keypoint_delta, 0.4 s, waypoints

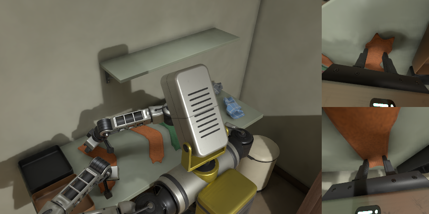R -333 899 876, -48 84 26, -48 0 -88, 39. L -222 899 692, -4 89 46, -99 1 -11, 42. Base. Camera 917, 0 60 80, 100 0 0

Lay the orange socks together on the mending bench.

R500503499499500501499500501 L500502501500501497500501498
